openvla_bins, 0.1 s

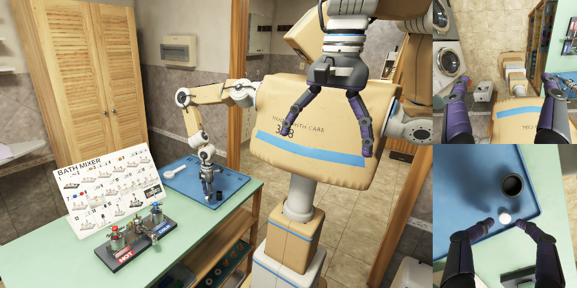R -46 253 1190, -1 91 41, 38 38 -84, 38, tips 0 -27 146, 0 27 147. L 199 -10 444, -2 92 39, -78 -26 57, 126, tips 0 75 146, 0 -74 147. Base. Camera 759, 1 -91 -40

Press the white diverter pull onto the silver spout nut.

128 132 130 128 128 128 53 128 128 128 128 128 128 128 128 128 128 128 128 255 128 128 128 128 128 128 128 128 128
